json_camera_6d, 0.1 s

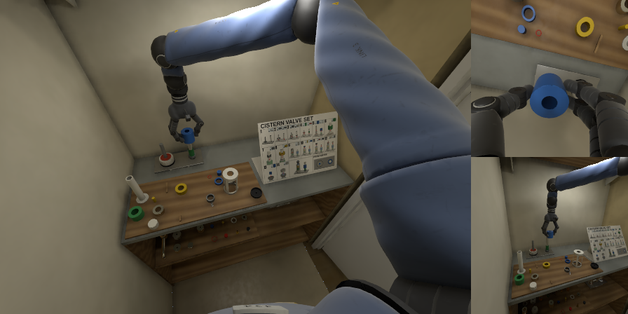R -222 -103 829, -3 67 74, -91 29 -30, 48, tips 0 -37 176, 15 33 178, -15 33 178. Camera 1541, 0 -71 -70
{"arm": {"position": [-0.222, -0.103, 0.829], "rotation": [0.423, 0.679, -0.600, -0.906, 0.295, -0.304], "gripper": 0.048, "thumb": [0.000, -0.037, 0.176], "index": [0.015, 0.033, 0.178], "middle": [-0.015, 0.033, 0.178]}}

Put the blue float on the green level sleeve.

{"arm": {"position": [-0.235, -0.136, 0.849], "rotation": [0.500, 0.655, -0.567, -0.866, 0.351, -0.357], "gripper": 0.033, "thumb": [0.000, -0.028, 0.174], "index": [0.015, 0.025, 0.176], "middle": [-0.015, 0.025, 0.176]}}
